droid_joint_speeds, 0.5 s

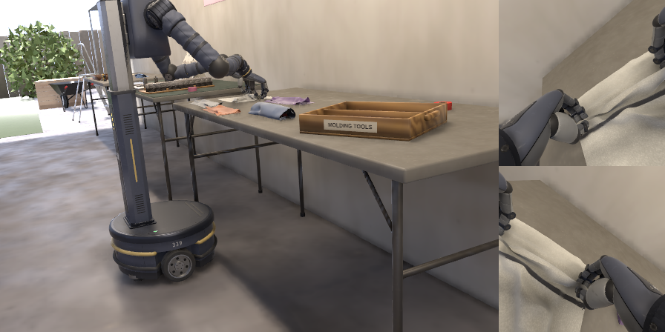R joints 34 27 -59 98 9 -73 65, 553 -101 813, 5 5 -100, 99 -10 5, 0, tips 16 44 121, 21 58 124, 4 59 124, -12 56 121, -28 58 110. L joints 27 20 -41 93 11 -67 38, 573 96 814, 4 -5 -100, -99 10 -4, 1, tips 17 -42 122, 21 -58 124, 4 -59 124, -13 -56 122, -28 -58 109. Torso joints 736. Base. Camera -506 -2321 1086, 39 89 -25, 90 -42 -8

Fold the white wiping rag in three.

[0.02, 0.07, 0.06, 0.17, 0.05, -0.10, -0.02, 1.00, 0.000, 0.003, -0.001, 0.000, 0.000, 0.000, 0.000, 0.000, 0.000, 0.000, -0.002, 0.000, 0.000, -0.002, 0.000, 0.00, 0.05, 0.05, 0.17, 0.04, -0.08, 0.00, 1.00, 0.000, 0.000, 0.000, -0.001, 0.003, 0.000, 0.000, 0.000, 0.000, 0.000, 0.002, 0.000, 0.000, 0.002, 0.000, 0.001, 0.000, 0.000, 0.000]
